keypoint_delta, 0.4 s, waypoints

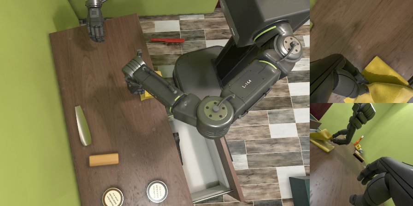R -214 853 477, 5 88 -48, 9 -48 -87, 30, tips 13 18 105, 17 61 105, 4 60 105, -11 61 102, -23 63 92. L -37 871 275, 57 82 9, 81 -57 13, 0, tips 12 -31 105, 17 -42 105, 3 -40 106, -11 -38 102, -23 -40 92. Camera 1719, 1 98 22, 100 -1 0

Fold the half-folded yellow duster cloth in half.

R500500500500502504501497496t500500500i500500500m500500500r500500500l501500500 L499502500500499500500499500t502481493i500509496m501505497l500499500
